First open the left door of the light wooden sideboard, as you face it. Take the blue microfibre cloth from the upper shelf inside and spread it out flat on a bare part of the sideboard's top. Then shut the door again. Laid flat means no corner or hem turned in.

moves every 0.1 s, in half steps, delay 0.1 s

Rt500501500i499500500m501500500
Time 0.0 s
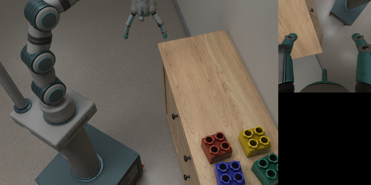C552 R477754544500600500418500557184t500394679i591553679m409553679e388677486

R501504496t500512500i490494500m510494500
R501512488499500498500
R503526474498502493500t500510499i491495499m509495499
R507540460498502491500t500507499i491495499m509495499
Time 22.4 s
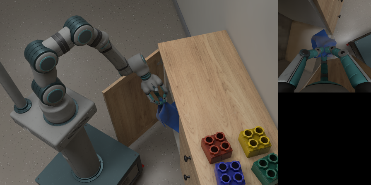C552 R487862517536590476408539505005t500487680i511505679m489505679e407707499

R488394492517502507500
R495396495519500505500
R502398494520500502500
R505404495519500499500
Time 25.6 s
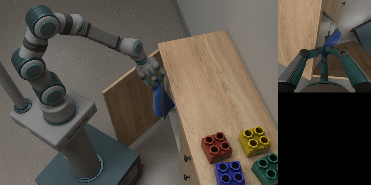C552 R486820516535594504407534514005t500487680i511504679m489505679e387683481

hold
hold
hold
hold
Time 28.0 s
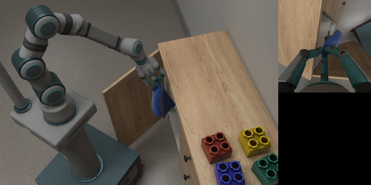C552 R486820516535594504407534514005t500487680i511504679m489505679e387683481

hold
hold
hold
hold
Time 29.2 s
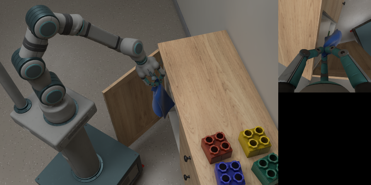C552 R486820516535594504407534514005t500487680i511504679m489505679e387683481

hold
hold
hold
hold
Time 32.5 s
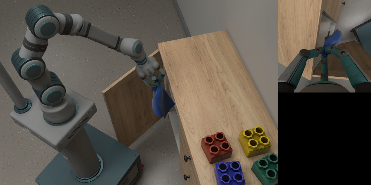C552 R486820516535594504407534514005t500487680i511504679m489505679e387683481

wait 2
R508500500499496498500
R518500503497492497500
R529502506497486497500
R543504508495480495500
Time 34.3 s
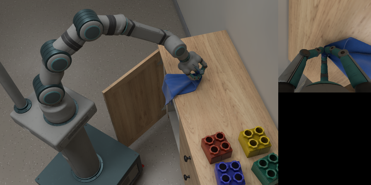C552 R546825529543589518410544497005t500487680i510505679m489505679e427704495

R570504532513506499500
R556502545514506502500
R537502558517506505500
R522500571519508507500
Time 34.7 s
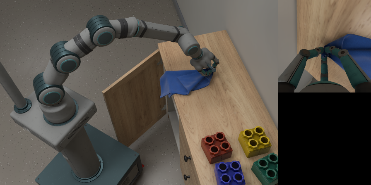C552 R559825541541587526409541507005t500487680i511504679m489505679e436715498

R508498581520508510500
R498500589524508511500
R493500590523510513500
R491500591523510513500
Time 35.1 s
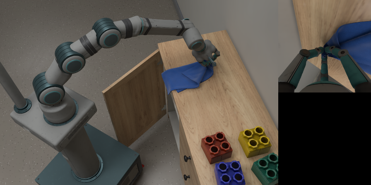C552 R558825561536586537407530520005t500487680i511504679m489505679e439722504

R487500590521508512500
R484502585519508514500
R480502586517506513500
R477500583515506513500
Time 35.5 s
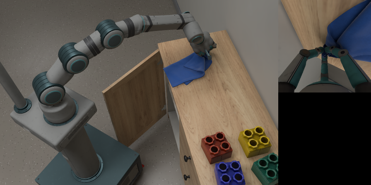C552 R555825578531584545406519528005t500487680i511504679m489506679e440730510

R471502579513504512500
R472502577513504512500
R470504575511504512500
R472504569509504511500
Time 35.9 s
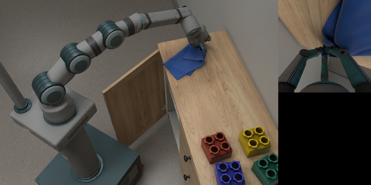C552 R549826595525582552406508533005t500487680i511504679m489506679e439736516

R475502559507502510500
R481504546506502508500
R486502534505502505500
R492500521503500503500
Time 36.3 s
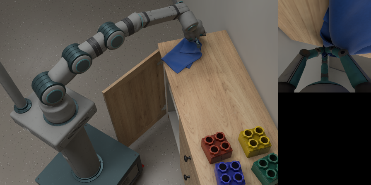C552 R544826606521581554406501534005t500487680i511504679m489506679e439741520

R497500510504500501500
hold
hold
hold
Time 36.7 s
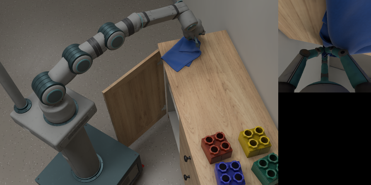C552 R544826608520581556406500534005t500487680i511504679m489506679e439741520

Rt500522485i472486478m526485478
Rt500501494i493499491m505497491
Rt500480499i519513499m480511499
Rt500474500i528519501m474515500
Rt500472501i532521503m469518502
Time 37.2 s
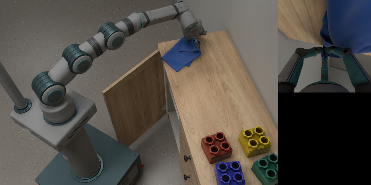C552 R544826608520580556406500535044t500466678i525515676m471516678e439741520

Rt500482501i528517502m483510502
Rt500491501i524513501m493504501
Rt500497501i521510502m500500501
R497510497i519507502
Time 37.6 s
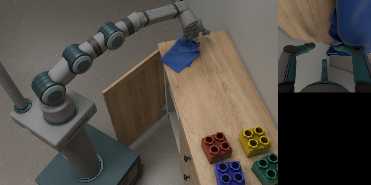C552 R544824608520580556406500535073t500454679i538525676m459523679e439741520

R495504496i517506503
R495490495i516504503
R496470493498500499500
R497452482498502501500i509500503
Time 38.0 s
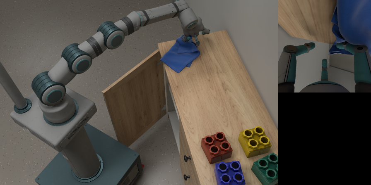C552 R544821607520581555406499535081t500454679i551529679m460523679e438738520

R497436466496506501500i502498502
R495432445493510502500t500513500i492496500m511494500
R491434429490512506500i488496499
R490442416488512507500t500511500i487495499m510494500
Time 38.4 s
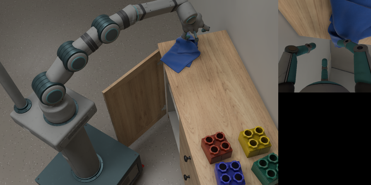C552 R542807595522584550409499541066t500463679i548526680m467519680e434723514

R488442409486514506500i487494499m505497499
R489442406485516508500i488494499
R489442407485514508500i488494500
R489450414485514508500t500503499i498499499m503498499
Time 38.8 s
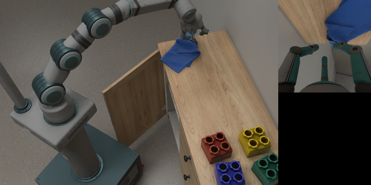C552 R540795575522589540414499551049t500467679i533519679m472516679e428708506

R492454425488512507500t500507497i496497497m508496497
R493466444490508506500t500500499i497498500m500501500
R496476463493506502500t500497501i496498501m497502501
R498488479495504503500
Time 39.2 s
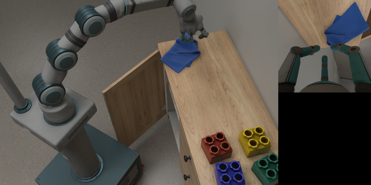C552 R538788562522592532418499557043t500469678i529517679m474515678e425702501

Rm498501501
hold
hold
hold
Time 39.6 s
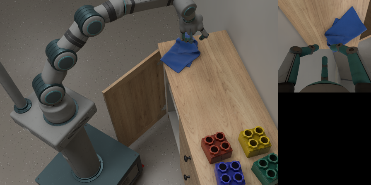C552 R538787561521593531418499558045t500468679i528516679m472516679e425702501

R491510495502506501500t500512500i490494500m510494500
R482526491504512501500
R469546483508522502500t500512500i489494500m511494500
R455564475512532503500t500507497i491495496m508495496
R443576467513540504500t500503500i497498500m503498500
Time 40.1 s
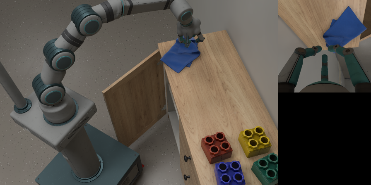C552 R533795558524592532426495567021t500480679i518510679m482511679e420697498

R438578464515544504500t500507497i491495495m509495495
R432572462519546505500t500498501i502501501m498501501
R432564462521546506500t500498501i502501501m498501501
R443560467517540505500
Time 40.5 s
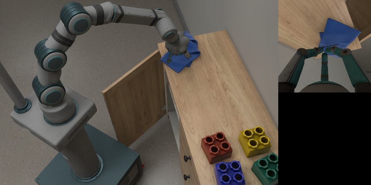C552 R517813549533587536457480588014t500482678i514508677m486508677e411691494

R457556475512528503500
R477550487506516502500
R493544496
R498534499
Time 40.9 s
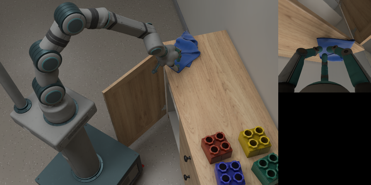C552 R511824546537586535471475592017t500481679i516509678m484509678e411692494

R501520498
R500508500
hold
hold
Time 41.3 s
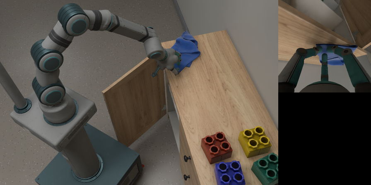C552 R511827546537586535470475592017t500481679i516509678m484509678e412694495

hold
R500504500
R500510500
R500514500
R500510500
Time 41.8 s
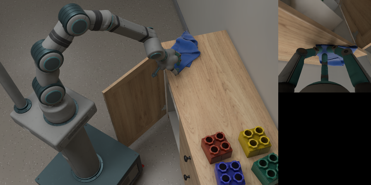C552 R511829546537586535470475592017t500482679i516509678m484509678e413694495

R499508498
R498508499i501500501
R498508499
Rt500498501i502499501
Rt500497501
hold
Rt500497502
R499508504t500497502i503499501
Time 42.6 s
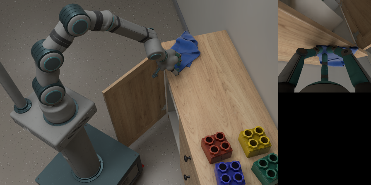C552 R512829546537586535470475592015t500483678i515509678m484509678e413695495

R503508511502498501500t500496502
R512508524502494499500t500496502i503500502
R520508539505490497500
R528508556507486498500t500496502i503501502
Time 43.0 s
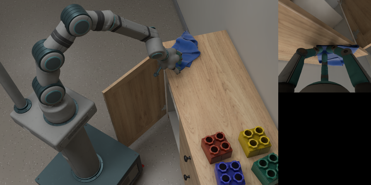C552 R515829551537584539466474590015t500482679i515508678m484509678e415697497

R535508568507484498500
R537510575507482496500i504502502
R536510579510480494500
R535510581512480493500
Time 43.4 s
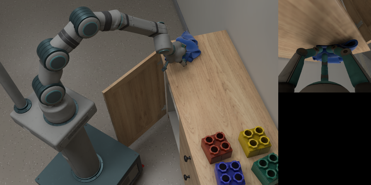C552 R523829567535581547454471584016t500482679i515508679m484509678e422705502

R533510580514478494500t500496502
R530510579514480494500
R526510576512482495500
R519510574509484496500i504502501
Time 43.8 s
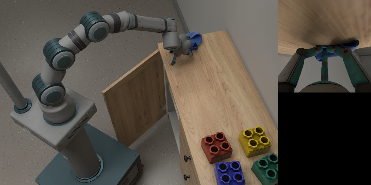C552 R530828584531575559441467573017t500482679i516509679m484509678e429716506

R510510567509488498500
R503508561t500496502
R500508558502498499500
R497508553
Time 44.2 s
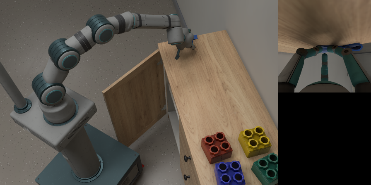C552 R532828599529572563436466569017t500482679i516509679m484509678e431723512

R496508543502500501500
R496508534
R495508524
R496508513
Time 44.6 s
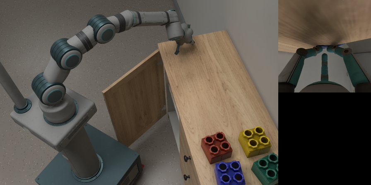C552 R532828605529572563436465569017t500482679i516509679m484509678e431726515

Ri502501502
R498508501
hold
hold
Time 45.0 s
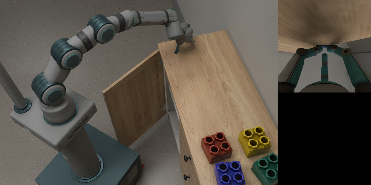C552 R532828606529572563436465569017t500482679i516509679m484509678e431726516

Rt500496501
Ri502501501
hold
hold
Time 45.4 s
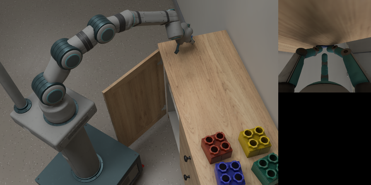C552 R532828606529572564436465569017t500481679i516509679m484509678e431726516

hold
Rt500497502
Ri502500500
hold
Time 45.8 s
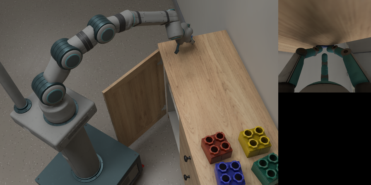C552 R532828606529572564436465569017t500482679i516509679m484509678e431726516

hold
hold
hold
hold
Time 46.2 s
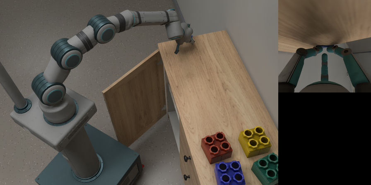C552 R532828606529572563436465569017t500482679i516509679m484509678e431726516

hold
hold
hold
hold
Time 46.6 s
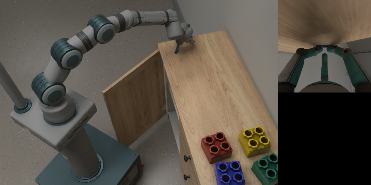C552 R532828606529572563436465569017t500482679i516509679m484509678e431726516

hold
hold
hold
Ri502499501
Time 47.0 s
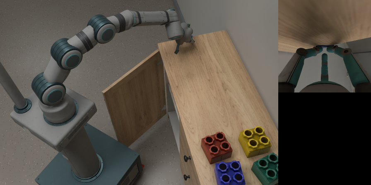C552 R532828606529572563436465569017t500482679i516509679m484509678e431726516

hold
hold
hold
hold
